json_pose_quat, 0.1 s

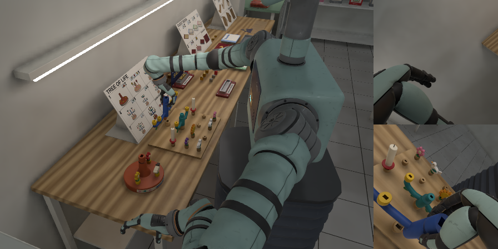R 407 -473 163, 24 -6 -97, -94 24 -25, 22, tips 12 19 104, 19 55 106, 3 53 105. L 348 261 206, 42 0 -91, -91 0 -42, 81, tips 13 10 103, 18 -89 104, 3 -90 105. Base. Camera 178 705 925, 9 -80 -60, -99 -11 0
{"right": {"position": [0.407, -0.473, 0.163], "rotation": [0.075, -0.610, 0.783, -0.099], "gripper": 0.022, "thumb": [0.012, 0.019, 0.104], "index": [0.019, 0.055, 0.106], "middle": [0.003, 0.053, 0.105]}, "left": {"position": [0.348, 0.261, 0.206], "rotation": [0.153, -0.690, 0.691, -0.151], "gripper": 0.081, "thumb": [0.013, 0.010, 0.103], "index": [0.018, -0.089, 0.104], "middle": [0.003, -0.090, 0.105]}, "base": [0.000, 0.000, 0.000]}

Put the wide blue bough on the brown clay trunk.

{"right": {"position": [0.411, -0.434, 0.180], "rotation": [0.072, -0.614, 0.780, -0.096], "gripper": 0.007, "thumb": [0.014, 0.039, 0.099], "index": [0.017, 0.040, 0.101], "middle": [0.003, 0.047, 0.102]}}
